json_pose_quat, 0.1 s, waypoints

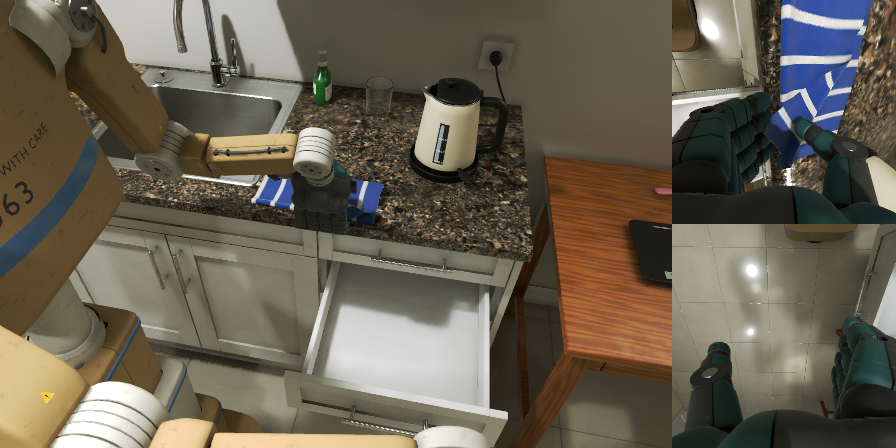R 662 -241 1032, 0 0 -100, 0 100 0, 156, tips 0 -96 181, 43 93 184, 14 93 184, -14 93 184, -43 93 184. L 399 445 944, 0 41 -91, 0 91 41, 32, tips 0 29 180, 43 -29 183, 14 -29 183, -14 -29 183, -43 -29 183. Camera 595 -426 1784, -14 69 -71, 98 20 0
{"right": {"position": [0.662, -0.241, 1.032], "rotation": [0.001, 0.000, -1.000, 0.001], "gripper": 0.156, "thumb": [0.000, -0.096, 0.181], "index": [0.043, 0.093, 0.184], "middle": [0.014, 0.093, 0.184], "ring": [-0.014, 0.093, 0.184], "little": [-0.043, 0.093, 0.184]}, "left": {"position": [0.399, 0.445, 0.944], "rotation": [0.000, 0.000, 0.978, 0.208], "gripper": 0.032, "thumb": [0.000, 0.029, 0.180], "index": [0.043, -0.029, 0.183], "middle": [0.014, -0.029, 0.183], "ring": [-0.014, -0.029, 0.183], "little": [-0.043, -0.029, 0.183]}}

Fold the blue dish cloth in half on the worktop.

{"left": {"position": [0.399, 0.444, 0.944], "rotation": [0.000, 0.000, 0.977, 0.212], "gripper": 0.027, "thumb": [0.000, 0.023, 0.178], "index": [0.043, -0.026, 0.182], "middle": [0.014, -0.026, 0.182], "ring": [-0.014, -0.026, 0.182], "little": [-0.043, -0.026, 0.182]}}
